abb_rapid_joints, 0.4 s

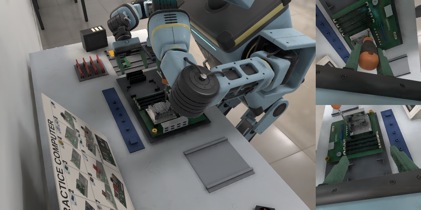R joints 79 65 -50 129 -69 56 -41, 397 -137 130, 0 82 -57, 100 1 0, 90. L joints 129 16 -72 120 108 -103 -20, 334 27 211, -2 0 -100, -80 60 1, 31. Torso joints 355. Base. Camera 659 735 732, -29 -69 -66, -92 40 -2
T_ROB_R: MoveAbsJ [79.5,65.0,-49.7,128.8,-68.6,56.2,-40.9], vmax, fine, tool0;
T_ROB_R: g_MoveTo 90.1;
T_ROB_L: MoveAbsJ [128.5,16.5,-72.1,120.2,107.9,-103.1,-19.6], vmax, fine, tool0;
T_ROB_L: g_MoveTo 31.4;
Set_torso [355.3];
Set_base [0.0,0.0,0.0];

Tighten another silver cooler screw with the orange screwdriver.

T_ROB_R: MoveAbsJ [79.5,65.0,-49.8,128.8,-68.6,56.2,-40.9], vmax, fine, tool0;
T_ROB_L: MoveAbsJ [126.4,15.7,-70.7,120.9,106.1,-104.7,-35.6], vmax, fine, tool0;
T_ROB_L: g_MoveTo 0.0;
Set_base [-0.2,0.0,0.0];
